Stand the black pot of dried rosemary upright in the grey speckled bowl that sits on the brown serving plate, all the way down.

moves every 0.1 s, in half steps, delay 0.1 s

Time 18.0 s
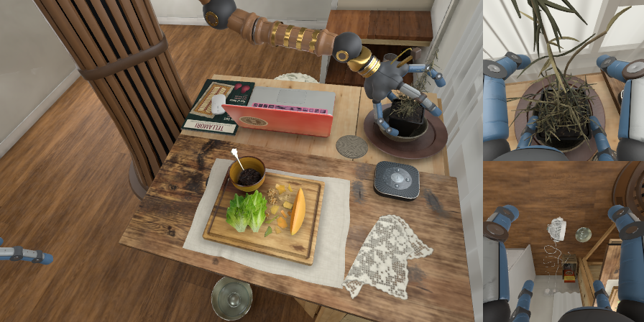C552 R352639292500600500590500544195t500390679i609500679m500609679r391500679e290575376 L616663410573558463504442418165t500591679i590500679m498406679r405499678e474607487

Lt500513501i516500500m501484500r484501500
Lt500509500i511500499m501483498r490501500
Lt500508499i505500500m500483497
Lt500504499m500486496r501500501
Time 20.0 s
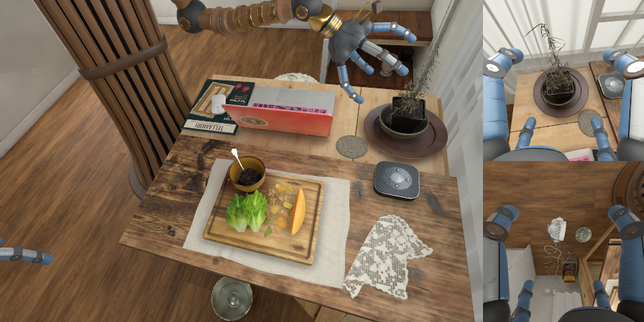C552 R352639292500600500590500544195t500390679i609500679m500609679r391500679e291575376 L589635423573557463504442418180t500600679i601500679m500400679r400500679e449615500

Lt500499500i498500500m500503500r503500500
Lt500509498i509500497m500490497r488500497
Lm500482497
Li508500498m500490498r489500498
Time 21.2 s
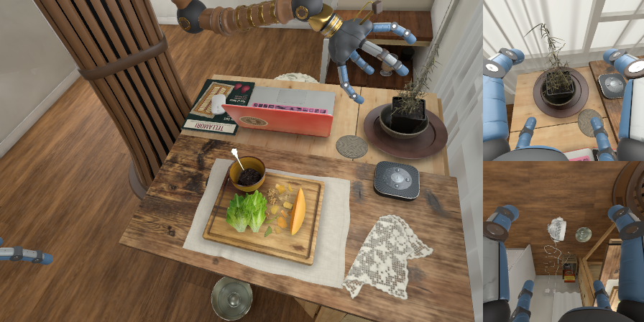C552 R352639292500600500590500544195t500390679i609500679m500609679r391500679e290575376 L589635423573558463504442418180t500600679i600500679m500400679r400500679e449615500

hold
hold
hold
hold
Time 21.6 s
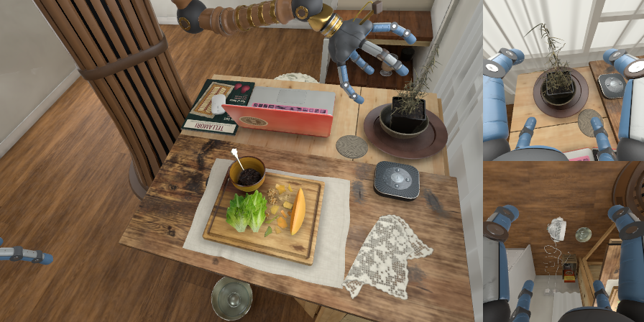C552 R352639292500600500590500544195t500390679i609500679m500609679r391500679e290575376 L589635423573558463504442418180t500600679i600500679m500400679r400500679e449615500

done
